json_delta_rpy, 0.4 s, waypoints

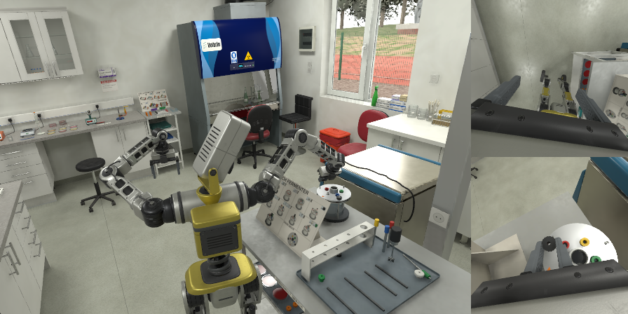R 322 -667 225, 61 2 -79, 0 -100 -3, 24. L 407 165 373, 0 0 -100, 0 -100 0, 110. Base. Camera -981 108 1004, 90 -20 -39, -24 -97 -7

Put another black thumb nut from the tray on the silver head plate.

{"right": {"position": {"x": 28.3, "y": -6.6, "z": -42.4}, "rotation": {"roll": -1.4, "pitch": -7.3, "yaw": 4.6}, "grip": 0.00}, "left": {"position": {"x": 0.1, "y": -0.2, "z": 0.0}}}
